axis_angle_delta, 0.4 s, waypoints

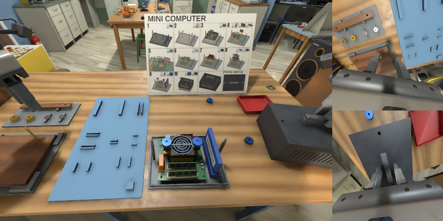R 321 -435 111, 0 0 -100, 96 -27 0, 33. L 409 300 147, 0 0 -100, -57 -82 0, 44. Base. Head -6 45. Camera 121 -8 371, 71 -7 -70, -10 -100 0

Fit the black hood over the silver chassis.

right position: 0.1 0.1 -1.0; rotation: 0.18 -0.24 -0.95 0.5; gripper: 3.3
left position: 0.0 -0.1 0.0; rotation: -0.75 0.09 -0.65 0.3
base: 0.0 0.0 0.0
head: -0.2 -0.1
